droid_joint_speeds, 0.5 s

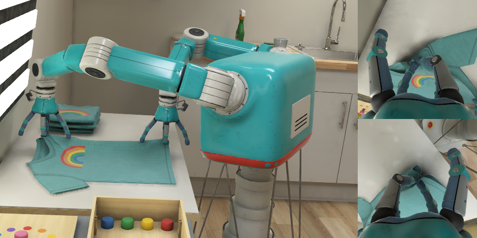R joints 107 10 -88 99 96 -73 -14, 302 82 790, 1 -1 -100, -54 84 -1, 0, tips 0 -7 120, 75 0 122, 0 6 119, -75 0 122. L joints 100 47 -111 56 -60 70 -35, 617 314 799, 0 1 -100, 55 -84 -1, 0, tips 0 7 120, 75 0 122, 0 -4 119, -75 0 122. Torso joints 311. Base. Camera -499 1511 1343, 45 -85 -28, -87 -49 8

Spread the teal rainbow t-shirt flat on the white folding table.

[0.09, 0.05, 0.13, 0.02, 0.12, -0.11, -0.01, 1.00, 0.000, 0.000, 0.000, 0.000, 0.000, 0.000, 0.000, 0.000, 0.000, 0.000, 0.000, 0.000, 0.08, 0.05, 0.02, 0.03, 0.01, 0.08, 0.00, 1.00, 0.000, 0.000, 0.000, 0.000, 0.000, 0.000, 0.000, 0.000, 0.000, 0.000, 0.000, 0.000, 0.000, 0.000, 0.000, 0.000]
